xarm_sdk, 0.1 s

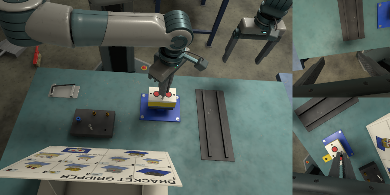R 602 44 158, 0 0 -100, 54 -84 0, 8. L 555 367 165, 0 0 -100, -34 -94 0, 112. Base. Camera 946 -146 756, -48 18 -86, 29 95 3
right.set_servo_cartesian([602.4, 43.7, 157.6, -179.9, 0.2, 32.4])
right.set_gripper_position(56)
left.set_servo_cartesian([554.8, 366.6, 164.7, 179.9, 0.0, -20.0])
left.set_gripper_position(744)
base.move(0.0, 0.0, 0.0)

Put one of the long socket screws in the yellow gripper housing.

right.set_servo_cartesian([603.1, 43.9, 139.6, -179.9, 0.2, 32.5])
right.set_gripper_position(0)
left.set_servo_cartesian([554.8, 366.4, 164.7, 179.9, 0.1, -20.0])
base.move(0.1, 0.0, 0.0)
